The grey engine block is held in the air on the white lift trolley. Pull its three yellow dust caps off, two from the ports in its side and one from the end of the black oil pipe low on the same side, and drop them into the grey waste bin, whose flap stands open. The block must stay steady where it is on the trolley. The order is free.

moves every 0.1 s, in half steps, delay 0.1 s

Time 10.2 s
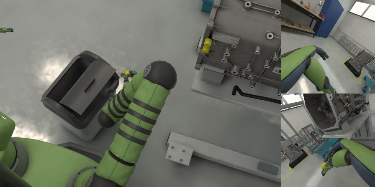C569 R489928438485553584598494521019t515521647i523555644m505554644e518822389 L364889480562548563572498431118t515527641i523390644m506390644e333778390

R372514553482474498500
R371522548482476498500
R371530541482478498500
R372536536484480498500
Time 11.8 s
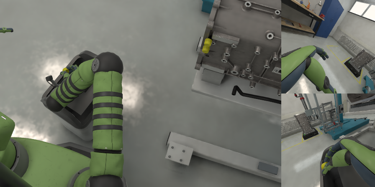C569 R422954452465571561586500550019t514521647i523555644m506555644e477842406 L364889480562548563572498431118t515527641i523390644m506390644e333778390

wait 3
R502498499
hold
hold
R502498499t501511500i498491496m500495497
Rt500499500i500499500m500499500
Ri500501500m500501500
Rt500499500i500501500m500502500
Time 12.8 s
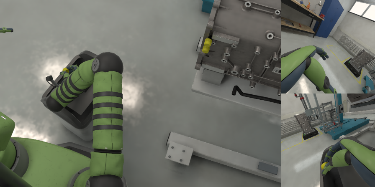C569 R423954452465571561586500550022t514519647i523556645m506555645e477842406 L364889480562547563572498431118t515527641i523390644m506390644e333778390

Rt500499500i500502499m500502499
Rt500498500i500502499m500503499
Rt500495500i500509500m500509500
Rt501495500i500507500m500508500
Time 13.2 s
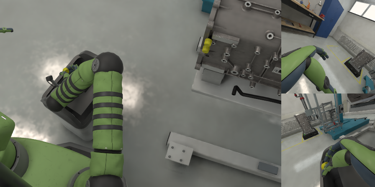C569 R423954452465571561586500550027t514517647i523559644m506559644e477842406 L364889480562547563572498431118t515527641i523390644m506390644e333778390

Rt501498500i500504500m500505500
Rt500501500m500501500
Rt500503500m500499500
Rt500503500
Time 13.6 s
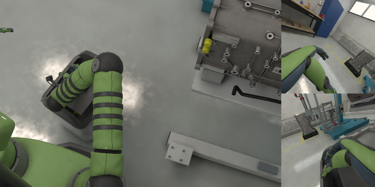C569 R423954452465571561586500550037t515514647i523565644m506566644e477842406 L364889480562547563572498431118t515527641i523390644m506390644e333778390

hold
hold
hold
hold
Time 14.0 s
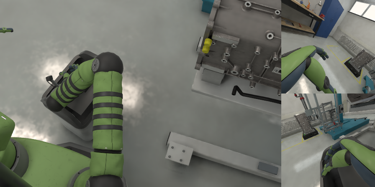C569 R423954452465571561586500550034t515516647i523565644m506565644e477842406 L364889480562547563572498431118t515527641i523390644m506390644e333778390

hold
hold
R513488498t500495499i500505500m500506500
R526476499
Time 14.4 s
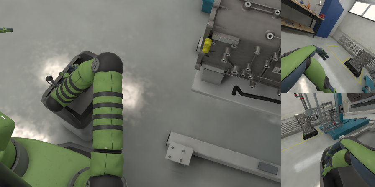C569 R423954452465571561586500550034t515516647i523565644m506565644e477842406 L364889480562547563572498431118t515527641i523390644m506390644e333778390

R549456501503502501500
R563440501
R581424498503504501500
R595414494503504501500
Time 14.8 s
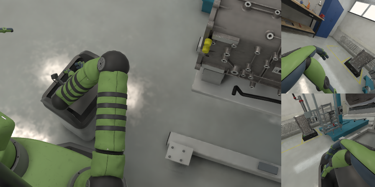C569 R430947453465570562587499550043t515512646i523570644m506571644e482836404 L364889480562547563572498431118t515527641i523390644m506390644e333778390

R601408489
R605406487503502501500
R603406484503502501500e588408433
R601406482e584410424
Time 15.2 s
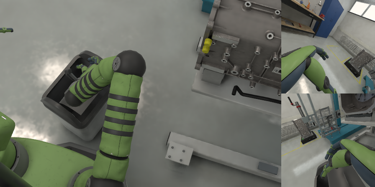C569 R447932452466569564588499548043t515512646i523570644m506571644e495821397 L364889480562547563572498431118t515527641i523390644m506390644e333778390

R601406478503504501500
R600406476
R600406473
R599406472
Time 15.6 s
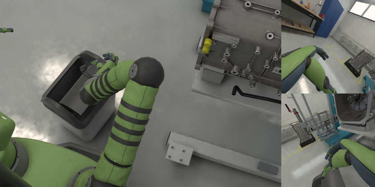C569 R464916448467568565588499547043t515512646i523570644m506571644e509805383 L364889480562547563572498430118t515527641i523390644m506390644e333778390

R600406469
R599404467500502500500
R597404466
R597402466503502501500
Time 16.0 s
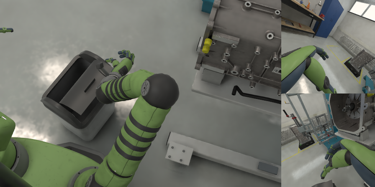C569 R480901443467568565589499546043t515512646i523570644m506571644e518790363 L364889480562547563572498430118t515527641i523390644m506390644e333778390

R598404463
R598404463
R597404461502502499500
R598406463503504501500
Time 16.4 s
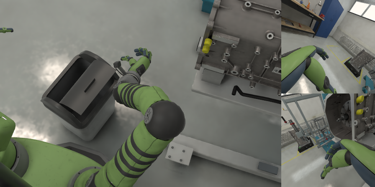C569 R497885438467567566589498545043t515512646i523570644m506571644e520777338 L364888480562547563572498430118t515527641i523390644m506390644e333778390

R600410462506508501500
R602414462508512502500
R601418461513516501500
R606422460518522502500
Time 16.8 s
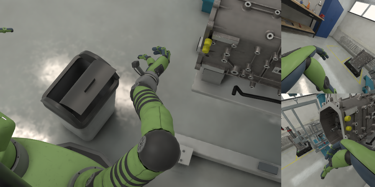C569 R514870432470565570591497541043t515512646i523570644m506571644e515770316 L364888480562547563572498430118t515527641i523390644m506390644e333778390

R604430461524528503500
R602436462527534504500
R595446465529536504500
R590454468529538504500
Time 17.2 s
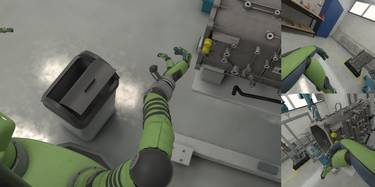C569 R531858426481555582597495526043t515512646i523570644m506571644e510768304 L364888480562548563572498431118t515527641i523390644m506390644e333778390

R582462471529538504500
R576468473529538504500
R570472475529536504500
R564476476529536504500
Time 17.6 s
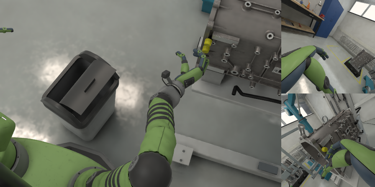C569 R546850422499539592600495503043t515512646i523570644m506571644e510768301 L364889480562548563572498431118t515527641i523390644m506390644e333778390

R557480481527534504500
R548484485524530503500
R534490489518524502500
R520494491514518503500
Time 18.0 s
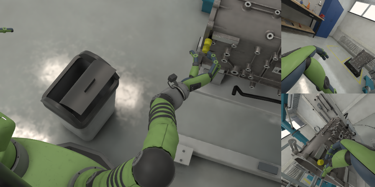C569 R557846420516525595599498484044t515512646i523570644m506571644e512769304 L364889480562548563572498431118t515527641i523390644m506390644e333778390

R511496495508510502500
R507496496
R505496497
hold
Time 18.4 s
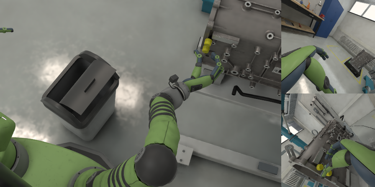C569 R559846419521521595598500479043t515512646i523570644m506571644e513769307 L364888480562548563572498431118t515527641i523390644m506390644e333778390

hold
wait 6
R503502515
R509504530
R513506544
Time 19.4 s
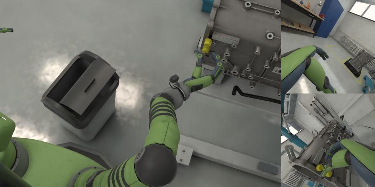C569 R560846419521521595598500478043t515512646i523570644m506571644e513769307 L364888480562548563572498431118t515527641i523390644m506390644e333778390

R515506548
R514504542
R511504534
R507500522
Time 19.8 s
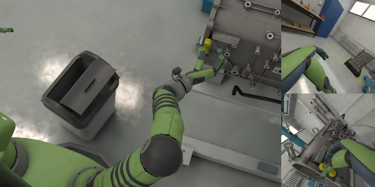C569 R562847427521521595598500478043t515512646i523570644m506571644e517771314 L364888480562548563572498431118t515527641i523390644m506390644e333778390

R502500511
hold
hold
hold
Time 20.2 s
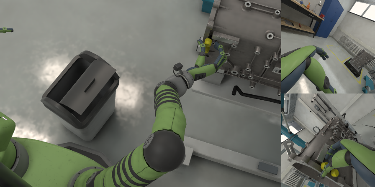C569 R563847430521521595598500479043t515512646i523570644m506571644e519772316 L364888480562548563572498431118t515527641i523390644m506390644e333778390

Rt500505500i500494500m500494500
hold
R500496500t500505500i500494500m500494500
Rt500499500i500494500m500494500
Rt500499500i500494500m500494500
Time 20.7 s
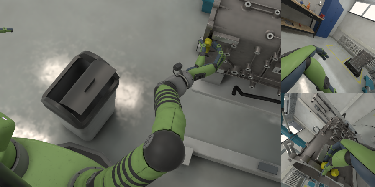C569 R563847430521521595598500479032t515517647i523563644m506564644e519772316 L364888480562548563572498431118t515527641i523390644m506390644e333778390

R501498497i500494500m500494500
Ri500494500m500494500
Ri500499500m500494500
Rm500494500
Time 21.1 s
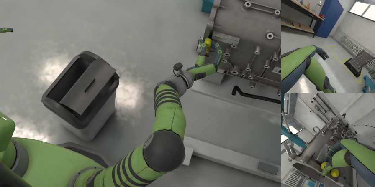C569 R563847430521521595598500478027t515515646i524557645m506556644e519772316 L364888480562548563572498431118t515527641i523390644m506390644e333778390

Rt500505501i499495498m500498499
Rt500515501i498488496m500496497
Rt501522500i498485494m500494496
Rt501520500
Rt501520500m500493496
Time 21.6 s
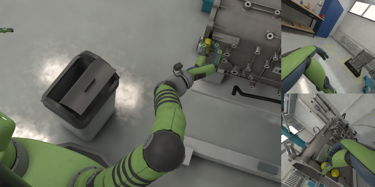C569 R563847430521521595598500478022t515518647i524556644m506555644e519772316 L364888480562548563572498431118t515527641i523390644m506390644e333778390

hold
Rt501521500i496485494m499492496
Rt501524500i496483493m499491496
Rt502528499i496482492m499490495
Ri497481492
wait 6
R501500497
R498500494
R498498489
R495498486
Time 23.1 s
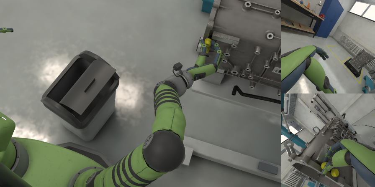C569 R563847430521521595598500478020t515519647i525555644m505554644e518772316 L364889480562548563572498431118t515527641i523390644m506390644e333778390

R494498480
R492498474
R489500469
R486500461
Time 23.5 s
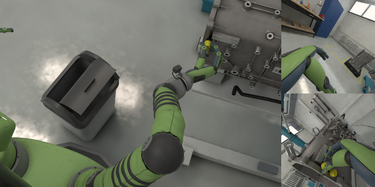C569 R562847427521521595598500478019t514522647i525555644m505555644e518771314 L364888480562548563572498431118t515527641i523390644m506390644e333778390

R486498461
R489498466t504524499i495482492m500489494
hold
R498498489
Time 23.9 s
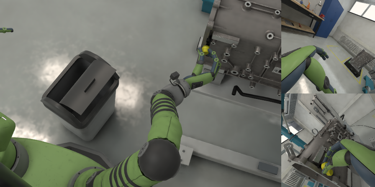C569 R560847422521521595598500479018t514522647i525555644m505555644e515770310 L364888480562547563572498431118t515527641i523390644m506390644e333778390

hold
hold
R493500500497496499500
R484502501494492499500
R472504505486484497500
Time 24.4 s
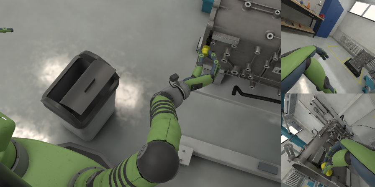C569 R559847421521521595598500479019t515522647i524555644m505555644e515770309 L364888480562548563572498431118t515527641i523390644m506390644e333778390

R460506505482476498500
R449510510476470497500
R439514513473466496500
R432518517472464495500
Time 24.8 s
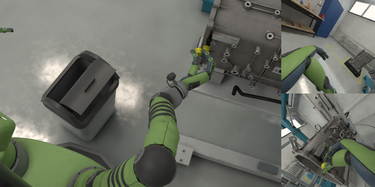C569 R553849422510530595599497490018t515522647i524555644m505555644e512769306 L364888480562548563572498431118t515527641i523390644m506390644e333778390

R427522518469462494500
R421528519469462494500
R417532520471462496500
R408540524471462496500
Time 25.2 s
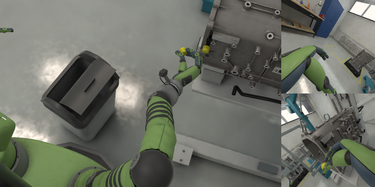C569 R540854425492546589599494512018t515522647i524555644m505555644e510768303 L364889480562548563572498431118t515527641i523390644m506390644e333778390

R401550528471462496500
R394560533473466496500
R391566535476470497500
R391574535482478498500
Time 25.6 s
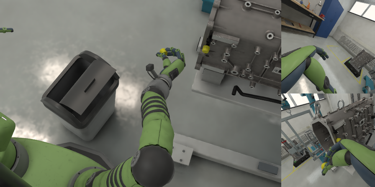C569 R524862429476560576594495534018t515522647i524555644m505555644e512769307 L364888480562548563572498431118t515527641i523390644m506390644e333778390

R391580535487484499500
R394588533492490498500e537532620
R396592532
R400594531497496499500
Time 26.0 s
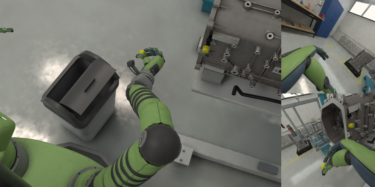C569 R505876435469567567590498544018t515522647i524555644m505555644e517772323 L364889480562548563572498431118t515527641i523390644m506390644e333778390

R400594531
R401592533
R403592532
R403594532
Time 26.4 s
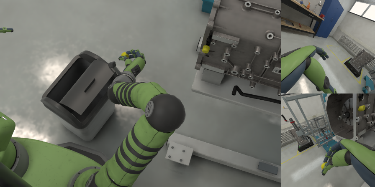C569 R488892440468568566589498546018t515522647i524555644m505555644e520781347 L364889480562548563572498431118t515527641i523390644m506390644e333778390

R403594532500498500500
R400596531
R401594528498498501500
R400594527
